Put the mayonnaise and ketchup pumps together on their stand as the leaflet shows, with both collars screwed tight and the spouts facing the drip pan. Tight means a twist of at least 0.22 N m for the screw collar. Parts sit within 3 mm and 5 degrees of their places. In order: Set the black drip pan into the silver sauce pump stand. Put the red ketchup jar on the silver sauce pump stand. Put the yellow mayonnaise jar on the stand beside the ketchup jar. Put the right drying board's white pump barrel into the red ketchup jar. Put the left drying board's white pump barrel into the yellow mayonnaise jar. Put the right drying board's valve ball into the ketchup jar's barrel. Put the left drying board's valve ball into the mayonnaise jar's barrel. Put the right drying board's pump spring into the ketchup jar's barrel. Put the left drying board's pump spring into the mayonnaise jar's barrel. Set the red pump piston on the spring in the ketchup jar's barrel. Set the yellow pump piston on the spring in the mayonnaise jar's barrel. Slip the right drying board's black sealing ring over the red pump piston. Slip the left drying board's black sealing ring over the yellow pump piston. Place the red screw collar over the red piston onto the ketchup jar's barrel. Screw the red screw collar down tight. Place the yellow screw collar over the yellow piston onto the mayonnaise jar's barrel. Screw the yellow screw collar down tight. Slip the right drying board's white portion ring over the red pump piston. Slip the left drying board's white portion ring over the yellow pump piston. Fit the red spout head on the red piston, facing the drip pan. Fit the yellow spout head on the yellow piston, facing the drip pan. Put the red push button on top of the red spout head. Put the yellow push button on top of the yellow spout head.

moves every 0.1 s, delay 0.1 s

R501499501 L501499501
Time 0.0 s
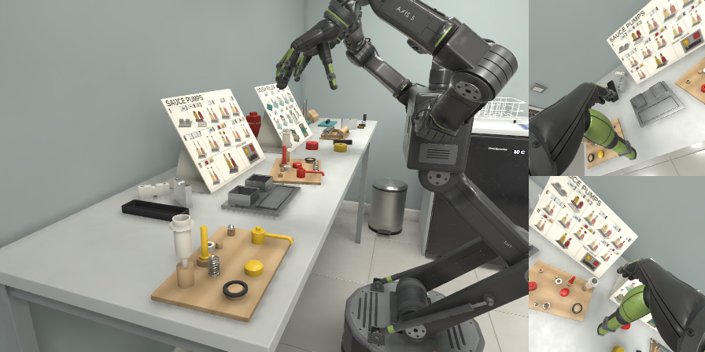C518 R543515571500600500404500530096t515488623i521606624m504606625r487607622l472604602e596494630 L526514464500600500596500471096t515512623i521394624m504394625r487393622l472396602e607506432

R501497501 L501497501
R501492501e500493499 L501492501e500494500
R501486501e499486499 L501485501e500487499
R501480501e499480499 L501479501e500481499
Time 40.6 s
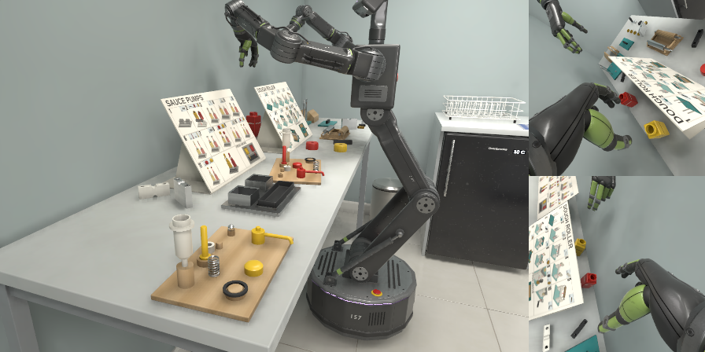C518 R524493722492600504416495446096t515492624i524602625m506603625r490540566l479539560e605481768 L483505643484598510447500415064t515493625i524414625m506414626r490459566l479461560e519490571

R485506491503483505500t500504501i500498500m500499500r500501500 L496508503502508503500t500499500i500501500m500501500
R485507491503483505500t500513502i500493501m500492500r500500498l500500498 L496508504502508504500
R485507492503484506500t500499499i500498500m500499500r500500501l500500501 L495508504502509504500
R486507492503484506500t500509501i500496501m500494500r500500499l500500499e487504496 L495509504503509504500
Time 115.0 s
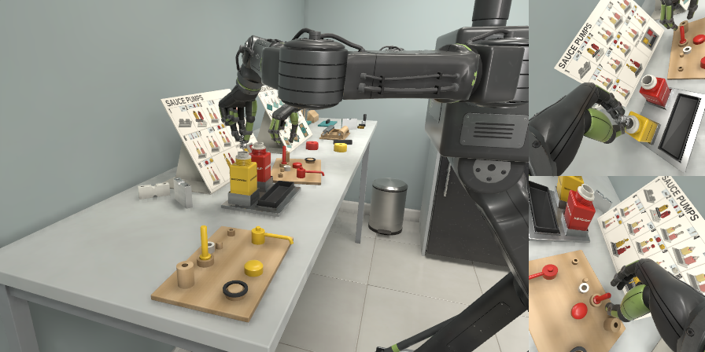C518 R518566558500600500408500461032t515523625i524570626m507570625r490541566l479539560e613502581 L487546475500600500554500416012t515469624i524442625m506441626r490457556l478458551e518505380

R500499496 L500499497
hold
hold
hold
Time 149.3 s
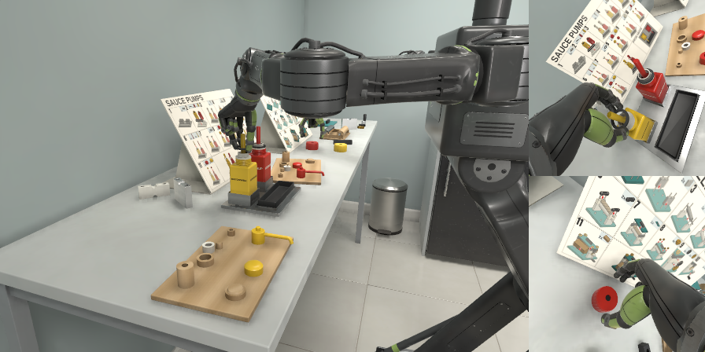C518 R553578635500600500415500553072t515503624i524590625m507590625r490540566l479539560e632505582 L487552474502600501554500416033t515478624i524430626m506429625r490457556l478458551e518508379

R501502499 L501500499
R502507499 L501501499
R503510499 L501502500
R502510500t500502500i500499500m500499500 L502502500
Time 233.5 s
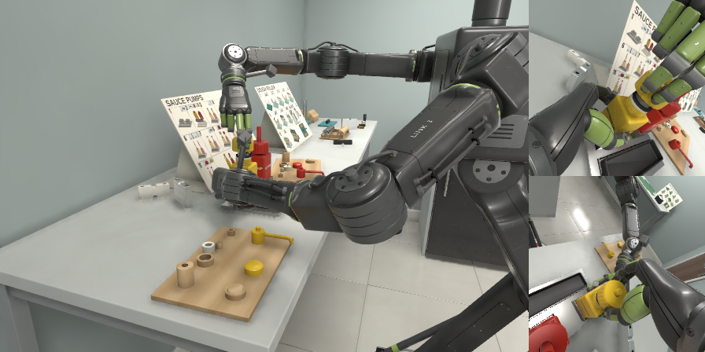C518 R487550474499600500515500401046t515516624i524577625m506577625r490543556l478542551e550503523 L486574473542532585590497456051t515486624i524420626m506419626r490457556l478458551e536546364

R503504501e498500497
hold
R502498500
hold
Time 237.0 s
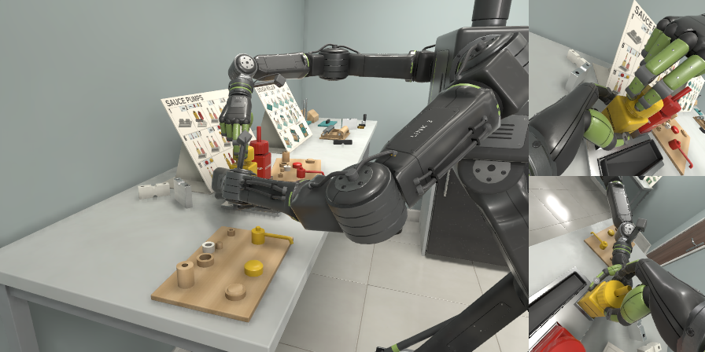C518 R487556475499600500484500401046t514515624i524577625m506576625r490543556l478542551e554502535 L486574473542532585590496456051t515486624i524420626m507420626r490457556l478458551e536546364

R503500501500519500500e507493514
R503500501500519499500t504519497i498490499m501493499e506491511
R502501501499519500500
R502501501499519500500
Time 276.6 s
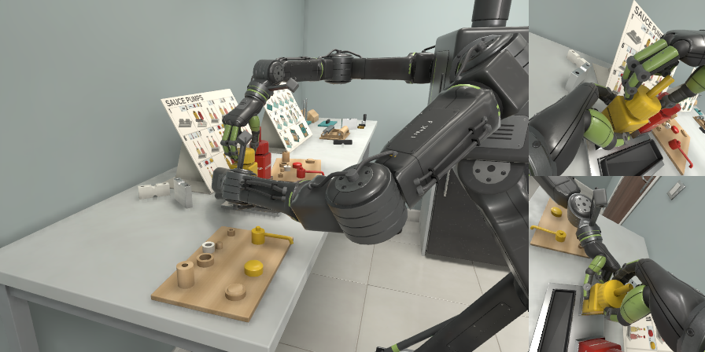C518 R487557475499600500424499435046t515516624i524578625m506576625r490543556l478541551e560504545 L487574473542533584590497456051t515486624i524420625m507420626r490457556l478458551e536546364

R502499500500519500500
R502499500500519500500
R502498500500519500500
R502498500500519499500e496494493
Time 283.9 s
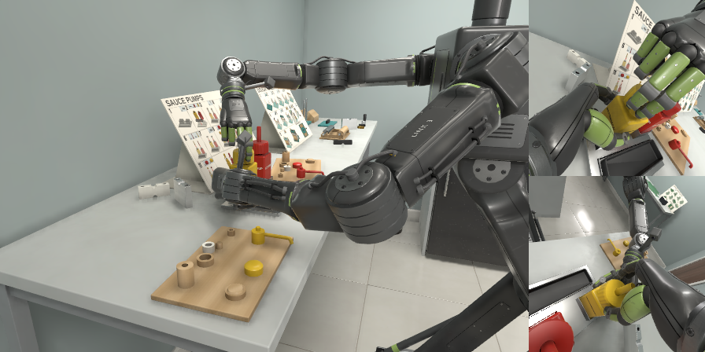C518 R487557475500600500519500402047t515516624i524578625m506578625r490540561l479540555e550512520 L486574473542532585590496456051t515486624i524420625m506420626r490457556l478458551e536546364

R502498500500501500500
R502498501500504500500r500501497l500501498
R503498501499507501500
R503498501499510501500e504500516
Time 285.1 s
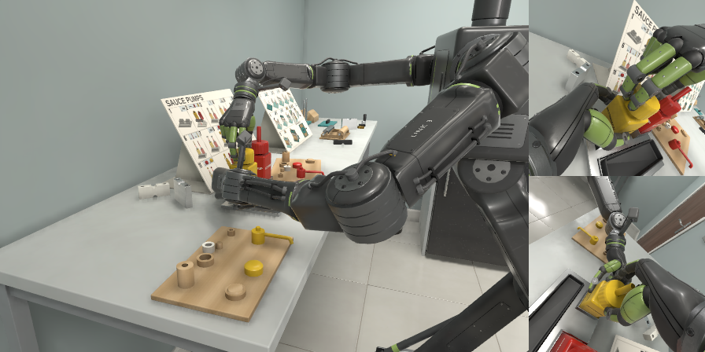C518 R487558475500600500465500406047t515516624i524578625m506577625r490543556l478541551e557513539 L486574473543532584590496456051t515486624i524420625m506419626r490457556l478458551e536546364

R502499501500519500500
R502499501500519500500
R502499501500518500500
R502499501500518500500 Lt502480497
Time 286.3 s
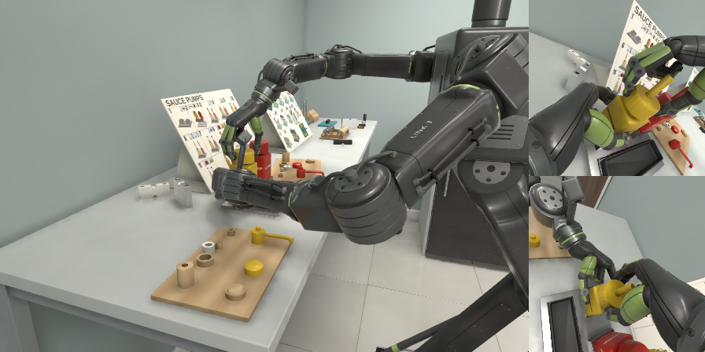C518 R487558476499600500408499462047t515516624i524578625m506578625r490543556l478541551e559502544 L486574473543532584590497456051t515486624i524420625m507420626r490457556l478458551e536547364

R502498500500519499500
R502498500500518500500e495494491
R502499500500518500500e495494490
R502499500500518500500
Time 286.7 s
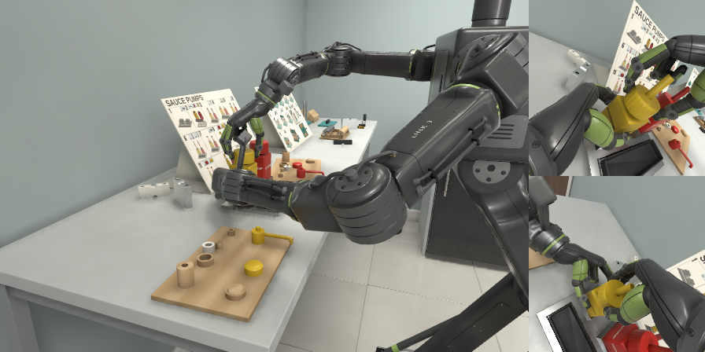C518 R487558475499600499401499488047t516516624i524578625m506578625r490543556l478541551e558500541 L486574473543532584590497456051t515486624i524420625m507420626r490457556l478458551e536546364

R502499500501519500500
R502499500501519500500
R502499500500518499500
R502499500500518499500
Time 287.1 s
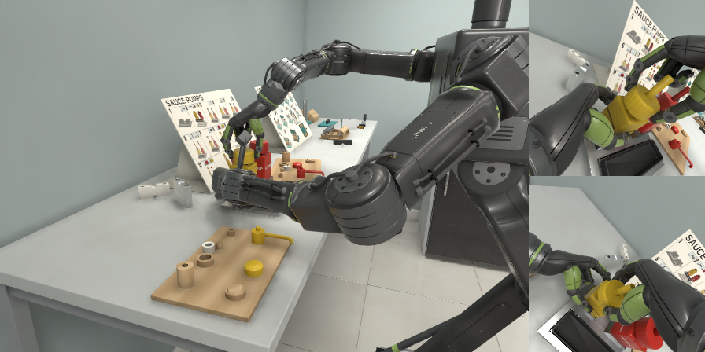C518 R488558475499600500401499516046t516516624i524578625m506578625r490543556l478541551e555500536 L486574473543532584590497456051t515486624i524420625m507420626r490457556l478458551e536547364

R502499500500517500500
R503498500500514500500
R503498500500511500500
R503499500500509500500
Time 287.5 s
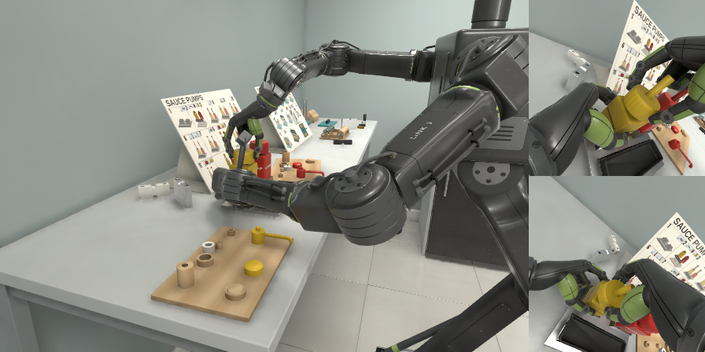C518 R488558475499600500407499536046t514517624i524578625m506578625r490543556l478541551e553500531 L486574473543532584590497456051t515486624i524420625m507420626r490457556l478458551e536547364

R503499501500506499500
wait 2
Rt505518497i498489498m500490498
Rt505521496i498488498m500488497
R502499500500501500500t505522495i498487498e499497497
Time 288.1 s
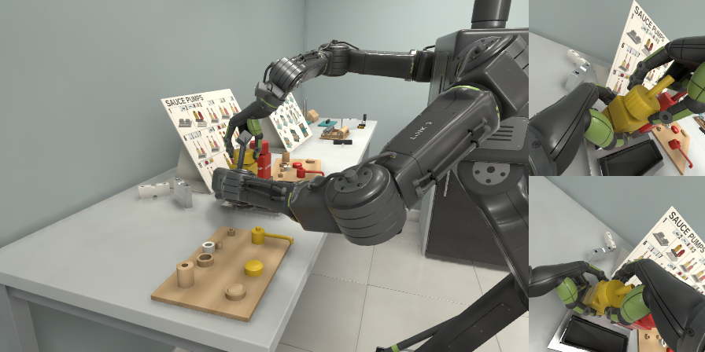C518 R488558475500600500409500541046t514517624i524578625m507578625r490543556l478541551e553500530 L486574473543532584590497456051t515486624i524420625m507420626r490457556l478458551e536547364

R502499500500502500500
R502499501500503499500m499488497
R502499501500505499500
R502498501500506500500
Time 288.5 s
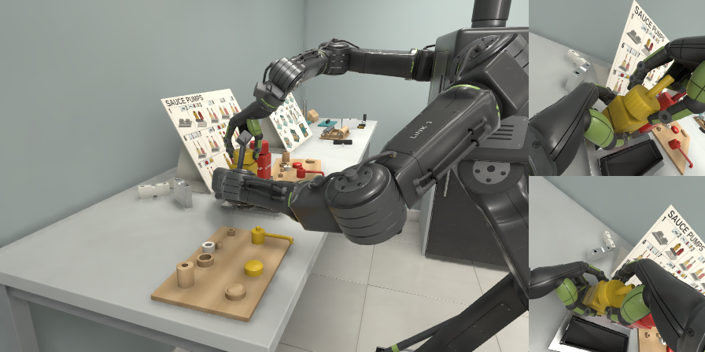C518 R488558475500600500410500543046t514517624i524578625m507578625r490543556l478541551e552499529 L486574473543532584590497456051t515486624i524420625m507420626r490457556l478458551e536547364

R502498501500507500500t507522496i497487498
R502499501500507500500
R503499501500507500500
R503499501500507500500
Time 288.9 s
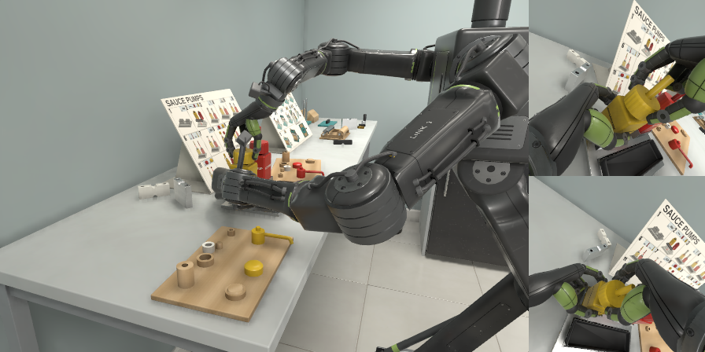C518 R488558475499600500415499552046t513517624i524578625m507578625r490543556l478541551e551499526 L486574473543532584590497456051t515486624i524420625m507420626r490457556l478458551e536547364

R502499501500508499500
R502499501500507499500
R503499501500506500500t509522495
R503499501500505500500
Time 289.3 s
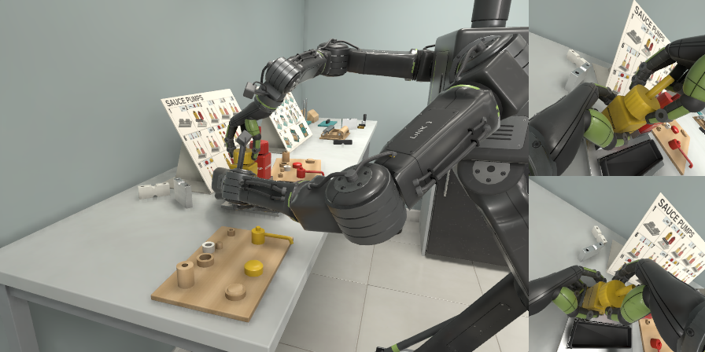C518 R488558475500600501419499558046t513517624i524578625m507579625r490543556l478541551e551500525 L486574473543532584590497456051t515486624i524420625m507420626r490457556l478458551e536547364

hold
R502499501500503499500
hold
Rt510522495m499487497
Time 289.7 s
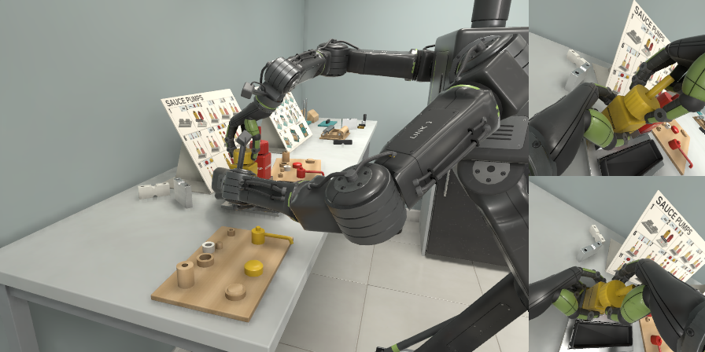C518 R488558475500600501421499561046t514518624i524578625m507579625r490543556l478541551e550500523 L486574473543532584590497456051t515486624i524420625m507420626r490457556l478458551e536547364

R503499501
hold
R503499501499503500500
R503499501499504500500
R503499501500506500500t511522495
R503499501500508500500
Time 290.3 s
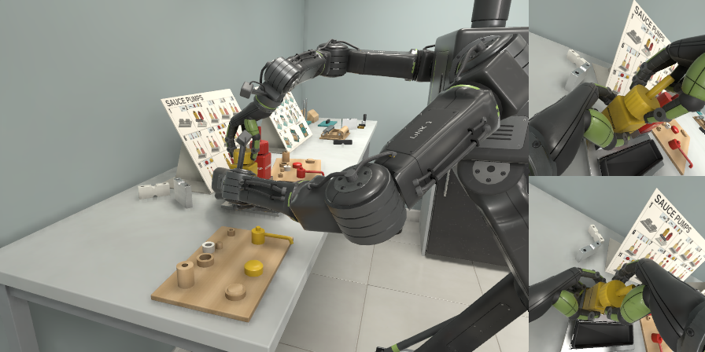C518 R488558475499600500423499564045t514518624i524578625m507579625r490543556l478541551e550500523 L486574473543532584590497456051t515486624i524420625m507420626r490457556l478458551e536547364

R503499500500507499500
R503499501500506499500
Lt503479496i498510499
hold
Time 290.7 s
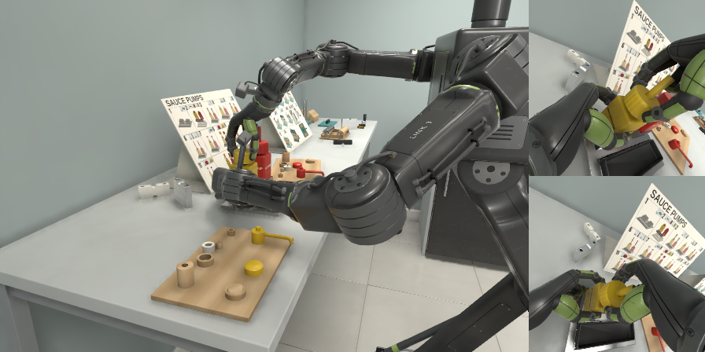C518 R488558475500600500427500568046t515518624i524577625m507579625r490543556l478541551e550500521 L486574473543532584590497456051t515486624i524420625m507420626r490457556l478458551e536547364

hold
Rt505511498i498494499m499493498
Rt499500500i500499500m500499500
Rt500498500i500502500m500502500
Rt500496500i500504500m500504500
Rt501488500i499510500m500509500r500499502l500499501
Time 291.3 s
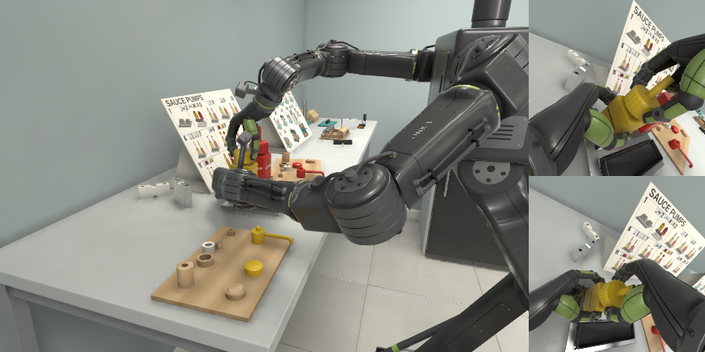C518 R488558475500600500428500569051t515516624i525581625m507583625r490543556l478541551e550500521 L487574473542533585590497456051t516486624i523420625m507420626r490457556l478458551e536547364

Rt500487500i499513500m499512500r500497503l501497503
Rt500491500i499510500m499506500r500498506l501498505
Ri499502500m499501500r500499504
Ri500498500r500500503
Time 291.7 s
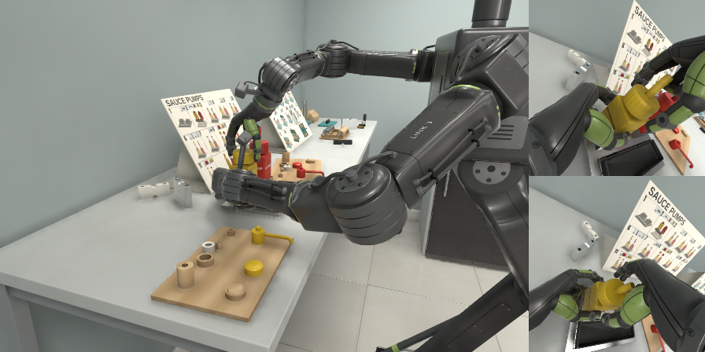C518 R488558475500600500428500570073t515504624i524592625m507591625r490540561l479539555e550501521 L486574473542533585590497456051t516486624i523420625m506420626r490457556l478458551e536547364

Rm500498500r500500502l500500502 Lt501479497
Rr500500502
Rr500500502l500500502
Rr500500502l500500502
Rr500500502
Rr500500502l500500502
R502497501 Lt501489499i500505500m500506499
R502493501 Lt500500499i500501500m500501500
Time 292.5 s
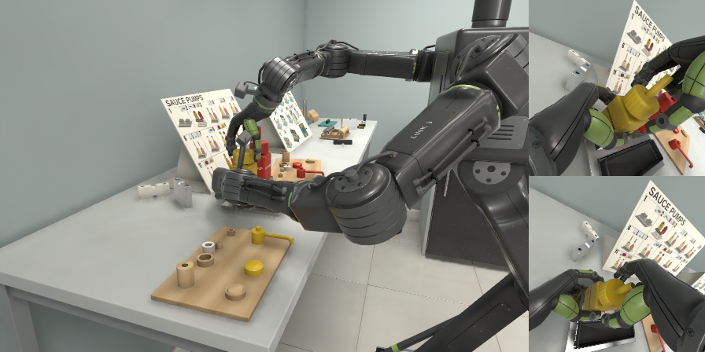C518 R488558475500600500428500570071t515504624i524590626m506590625r490540565l479539559e550500521 L486574473542532584590497456051t515486625i523420625m506420626r490457556l478458551e536547364

R501488501 Lt500502500i500498500m500498500
R501482500 Lt500504500i500496500m500496500
R501477500e501486498 Lt500511500i500490500m500490500r500501502l500501501
R501473500 Lt500516500i500484500m500484500r500501504l500502505
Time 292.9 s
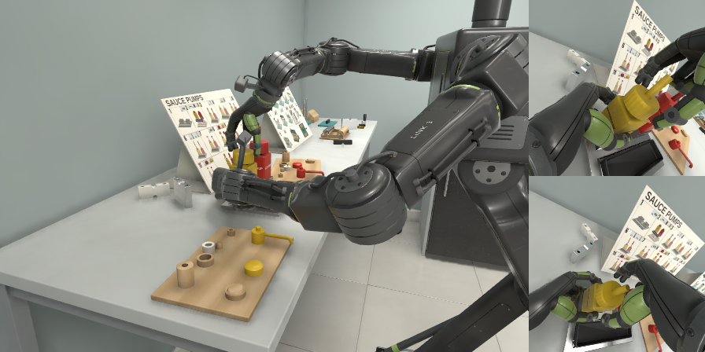C518 R488552475500600500428500570071t515504624i524590626m506590625r490540566l479539560e550497521 L487574473543532584590496456058t515489624i523416626m506416626r490457556l478458551e536546364

R501471501 L500497497t500512500i500489500m500489500l500501504
R502471501 L497494492r500501506l501502504
R503473505500499500500t500501500i500498500m500499500 L493489484i500501500l501501504
R506477511500498500500 L490486476r500501505l501501504
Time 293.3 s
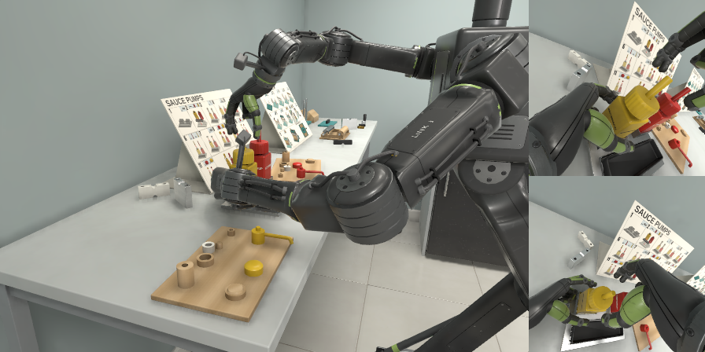C518 R488540475500600500428500570071t515504624i524590626m506590625r490540566l479539560e551491521 L485573471543532584590496456084t515503624i523404626m506403626r490459562l478461555e536545362

R509484520500496500500t500503500i500499500 L488485473r500500502l500499503
R512493529500495500500t501511500i499496500m500495499r500500499l500500498e511495532 L487484473r500500502l500500501
R515499534500494500500t500503500i500499500m500499500r499500500l500500499e515497537 L489484476499500501500t500497501m500501500l500500501
R517501535500493500500t500511500i500494500m500494500r500500499l500500498 L492487478497501502500t500490501i500503500m500504499r500500499l500500499
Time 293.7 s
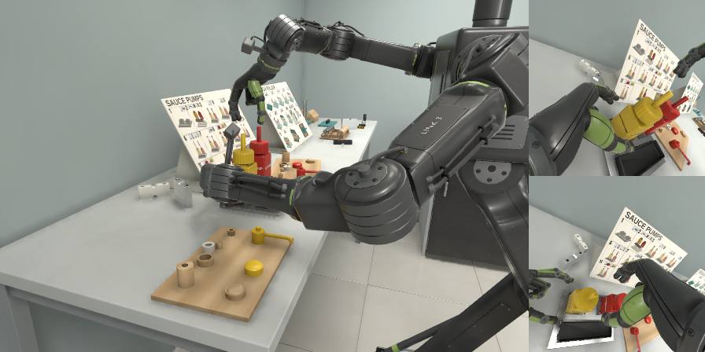C518 R492535484500600500424500565062t515510624i524587626m506587625r490540565l478539559e556488534 L480566459542533584590496456084t515503624i523404626m506404626r490459565l479461559e537541357

R518501534500493500500t499500500i500499500m500499500r500500501l500500501 L496490481493502505500t500498500i501500500m500500499r500500501l500500501
R518499532500493500500t500508500i500496500m500495500r500500499l501500500 L497489484489503508500t500493501i500503501m500503500r500500499l500500499
R518500533500493500500t500499500i500496500m500496500r500500501l501500501 L499492485487504509500t500504499i500499499m500501500r500500501l500500501
R518500533500493500500t501506500i500497500r500501500 L500494486486504510500t500496500i500503500m500505500r500500499l501500499e496477493
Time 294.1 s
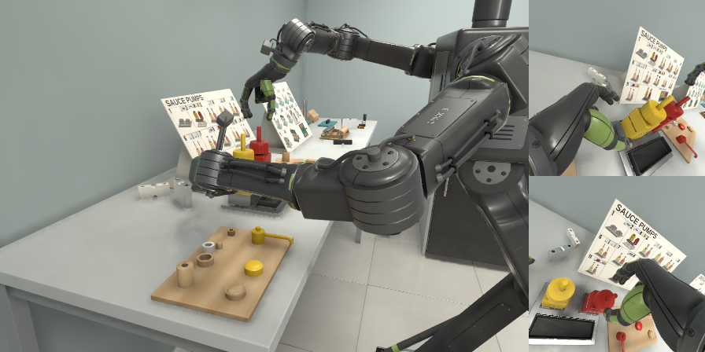C518 R499536498499600501417499557053t515515624i524584626m506583625r490540565l479539559e565489550 L477563451542546578588499453075t515496625i524406626m506406625r490459565l478461559e536534352

R518501534500493499500t500499500i500496500m500496500r500500501l500500501 L500494485486504510500t500501499i500501499m500504500r500500501l501500501e497477492
R516504533500493499500t500505500l499500500 L501493484486504510500t500499499i500504500
R515510533500494500500t500511498i500494499m500494499r500500497l500500498 L501494484486503510500t500499499i500504500m500504500l500500501
R515511532t500503500i500498500m500498500r500500499l501500500e527508524 L501493485486503511500t500497500i500505500
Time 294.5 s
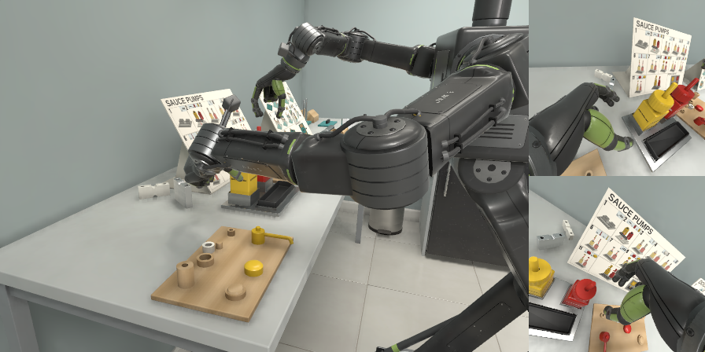C518 R505537511500600501413500549047t515517624i524579626m506579625r490540566l479539560e574491560 L477562444538564566586501449072t515496625i523408625m506410625r490460566l479461559e536527349

R514515530500499500500t500506499i500495499m500495499r500500498l501500499e526508521 L502494485485504510500t500495500i500502500m500504500r500500499l500500499
R513517528t500493501i500500501m500501501r500500502l500500501e523510517 L502494485486504510500i500503500r500501500l500499500
R513521527t500495500i500499500m500500501e522513516 L501494485486504510500t500499500i501500500m500501500l500499500
R513521525m500501501e522512515 L501494487486504510500t500495500i500504500m500503500r500500499l500500499
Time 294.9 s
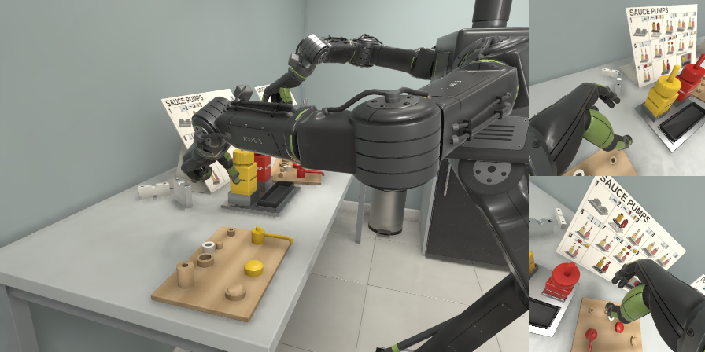C518 R511545525500600501411499546039t515521624i524575625m506575625r490540565l479539559e588497571 L477560436529584547583503444063t515492624i523413626m506414625r490460566l479461559e537519346

R513522525t500499500i500499500 L501495487486504510500i500504500m500505500r500499500l500501500
R513524525 L503497487486504510500i500505500
R512524524t500503500i500499500m500498499 L503496487486503510500t500496500i500505500m500504500r500500501l500500501
R511522523t500507500i500497500m500496499r500500498l500500499 L502497486485503510500t500499500i500501500m500501500
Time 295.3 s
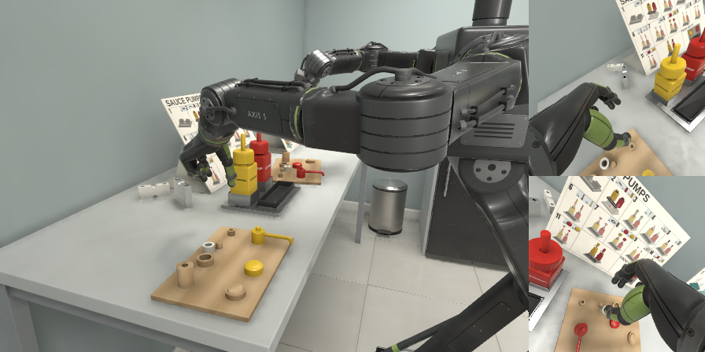C518 R516555536500600500411500546042t515518624i524575625m506576626r490540566l479539559e597502576 L476559429517595527579503438054t515487624i524418626m506419625r490459566l479461559e537515344

R510522521t500502500i500498500m500498500r500500499l501500500 L502499487486504510500t500493500i500503500m500503500r500500499l500499499
R508522517t500499500i500499500m500500501r500500501l500500501 L502500488486504510500t500498500m500502500r500500499l501500500
R505521511i500501500m500501500r500500501l500500501 L502504487488503508500t500493499i500505499m500504499r500500498l501500499
R503522506m500501500 L500508483492502505500t500499500i500501500m500501500r500500501l500500501
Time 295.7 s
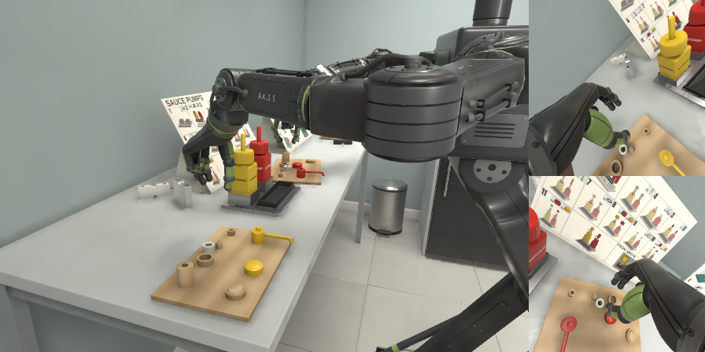C518 R520565544500600500411500546037t515521624i524573625m506574626r490540566l479539559e604506578 L476560423504600506575501434046t516483624i524421626m506422625r490460565l479461559e538513343

R501522503 L498514480496501503500t500494499i500503499m500504499r500500499l500500499
R501521503500500500500e498506499 L497521480t499501500i500502500m500502500r500500501l500500501
R501517502e498504499 L497526481t500496500l501500500
R501511502 L496527482t500502501i500502501m500501501l500500501
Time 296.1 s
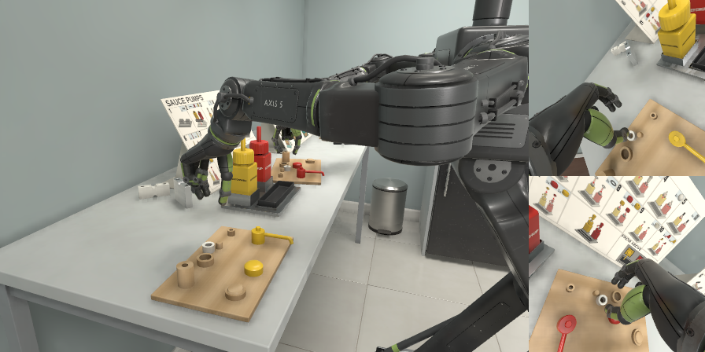C518 R520575546500600500411500546039t515520624i524574625m506574625r490540566l479539560e603509578 L475567415500600500574500433040t515479624i524424625m506425625r490460565l479461559e542514339

R501506501 L498523486t500496500i500501500m500501500l500500499
L499516490t500501500i500499500m500499500l500501500
R501500500 L500509494t500501500i500501500m500501500l501500500
L501503497l500500501
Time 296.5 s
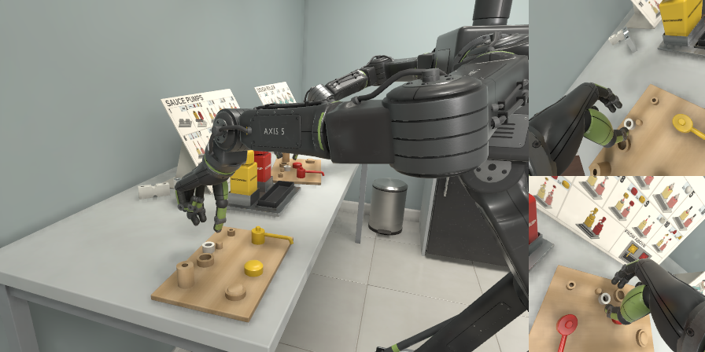C518 R520577546500600500411500546039t515520624i524574625m506574625r490540566l479539560e603510578 L473577409500600500574500433038t515478624i524425625m506425625r490460566l479461559e543516338

Li500501500m500501500
L501499500
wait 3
R500499499
hold
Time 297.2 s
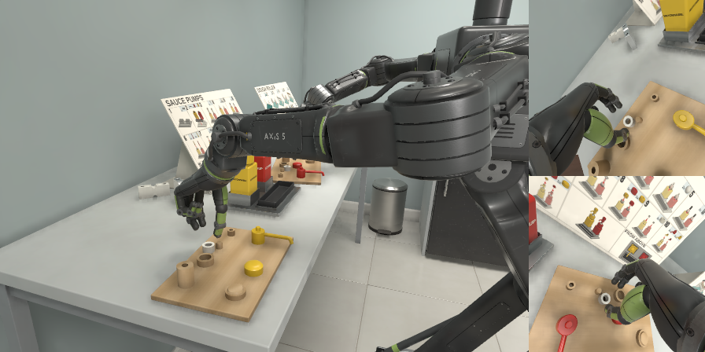C518 R520577546500600500411500546039t515520624i524574625m506574625r490540566l479539560e603510578 L473577409500600500574500433039t515480624i524426625m506426625r490460566l478461560e543516338

hold
hold
R502503501 L501503501i500501500
R503508501t500501500i500499500m500499500 L500508501t500499500i500500501
R504511502t500505499i500497499m500497499r500500499l500500499 L500512501t500495499i500502500m500502500r500500499l500500499
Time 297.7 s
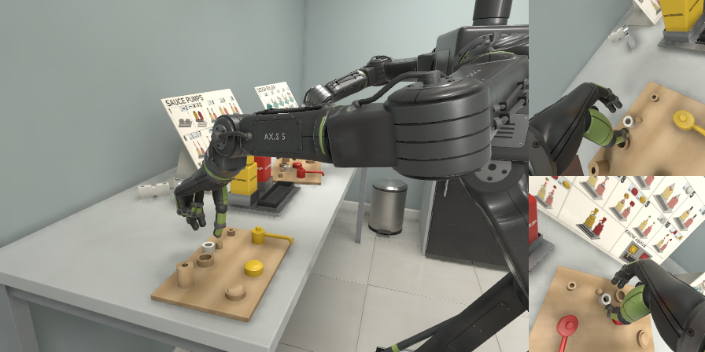C518 R520578546500600500411500546039t515520624i524574625m506574625r490540566l479539560e603511578 L473578409500600500574500433039t515480624i524426625m506426625r490460566l478461560e543517339

R503512503t500501500i500499500m500499500r499500500l501500500 L501513501t500499500i500501500m500501500r499500500
R502512502r500500501 L501512500t500501500r500500501
R502510500r500500501 L501510500r500500501l501500500
R501508500 L501508500
